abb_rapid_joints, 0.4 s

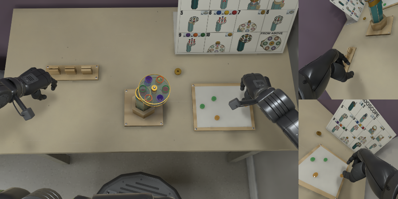R joints 108 58 -105 106 -107 53 -142, 540 -242 120, -1 -2 -100, 95 30 -2, 14, tips 15 27 124, 15 68 125, 7 43 74, -10 41 66, -21 39 59. L joints 111 99 -101 124 91 -58 -2, 379 385 130, 0 1 -100, -90 44 1, 13, tips 15 -27 125, 15 -67 125, 7 -44 74, -10 -40 66, -21 -39 60. Torso joints 221. Base. Camera 139 -16 1091, 30 7 -95, 25 -97 1
T_ROB_R: MoveAbsJ [108.4,58.2,-105.5,106.4,-107.5,53.3,-141.8], vmax, fine, tool0;
T_ROB_R: g_MoveTo 13.8;
T_ROB_R: Set_thumb [15.5,26.7,123.9];
T_ROB_R: Set_index [14.9,67.7,125.0];
T_ROB_R: Set_middle [6.6,43.2,73.8];
T_ROB_R: Set_ring [-9.7,40.5,65.9];
T_ROB_R: Set_little [-21.1,38.8,59.4];
T_ROB_L: MoveAbsJ [111.4,99.5,-101.4,123.9,90.5,-57.6,-2.0], vmax, fine, tool0;
T_ROB_L: g_MoveTo 13.0;
T_ROB_L: Set_thumb [15.3,-27.2,124.6];
T_ROB_L: Set_index [15.4,-66.5,125.1];
T_ROB_L: Set_middle [6.6,-43.8,74.2];
T_ROB_L: Set_ring [-9.8,-40.0,66.1];
T_ROB_L: Set_little [-20.9,-38.7,59.9];
Set_torso [221.4];
Set_base [0.0,0.0,0.0];

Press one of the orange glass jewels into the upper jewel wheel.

T_ROB_R: MoveAbsJ [105.1,61.7,-109.2,101.4,-103.5,43.8,-155.2], vmax, fine, tool0;
T_ROB_R: g_MoveTo 14.0;
T_ROB_R: Set_thumb [15.5,26.8,123.9];
T_ROB_R: Set_index [14.8,67.4,124.9];
T_ROB_R: Set_middle [6.5,43.4,74.1];
T_ROB_R: Set_ring [-9.7,40.6,65.9];
T_ROB_R: Set_little [-20.9,38.8,59.4];
T_ROB_L: MoveAbsJ [112.1,99.7,-100.5,124.2,91.1,-58.7,-1.9], vmax, fine, tool0;
T_ROB_L: g_MoveTo 12.9;
T_ROB_L: Set_index [15.4,-66.0,125.0];
T_ROB_L: Set_middle [6.6,-43.9,74.3];
T_ROB_L: Set_ring [-9.8,-40.1,65.8];
T_ROB_L: Set_little [-21.2,-39.1,59.5];
Set_torso [216.3];
